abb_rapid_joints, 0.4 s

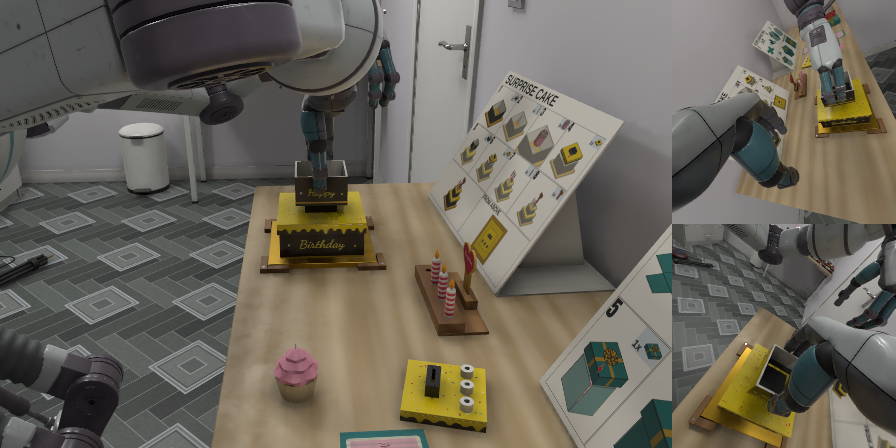R joints -30 140 70 119 113 -42 -14, 600 32 919, 0 0 -100, 10 99 0, 81, tips 22 6 153, 30 108 155, 6 108 155. L joints 98 48 -30 104 93 -96 -21, 716 240 1003, 0 0 -100, -37 93 0, 68, tips 22 -14 153, 30 -102 155, 6 -102 154. Torso joints 271. Base. Camera 487 -912 1239, 14 91 -40, 99 -15 0
T_ROB_R: MoveAbsJ [-29.6,139.9,70.3,119.3,112.8,-41.9,-14.3], vmax, fine, tool0;
T_ROB_R: g_MoveTo 81.4;
T_ROB_R: Set_thumb [21.6,6.2,153.5];
T_ROB_R: Set_index [30.0,107.6,154.9];
T_ROB_R: Set_middle [5.8,108.3,154.7];
T_ROB_L: MoveAbsJ [98.4,48.0,-30.4,103.5,93.2,-95.6,-20.6], vmax, fine, tool0;
T_ROB_L: g_MoveTo 67.9;
T_ROB_L: Set_thumb [21.6,-13.7,153.4];
T_ROB_L: Set_index [30.0,-101.8,154.6];
T_ROB_L: Set_middle [5.8,-102.3,154.4];
Set_torso [271.1];
Set_base [0.0,0.0,0.0];

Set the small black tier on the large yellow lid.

T_ROB_R: MoveAbsJ [-29.7,139.9,70.1,119.3,112.5,-41.6,-14.2], vmax, fine, tool0;
T_ROB_R: g_MoveTo 66.4;
T_ROB_R: Set_thumb [22.3,18.4,153.5];
T_ROB_R: Set_index [29.9,99.2,155.0];
T_ROB_R: Set_middle [5.9,104.0,154.5];
T_ROB_L: g_MoveTo 68.5;
T_ROB_L: Set_thumb [21.4,-13.8,153.4];
T_ROB_L: Set_index [30.0,-101.7,154.6];
T_ROB_L: Set_middle [5.8,-102.4,154.4];
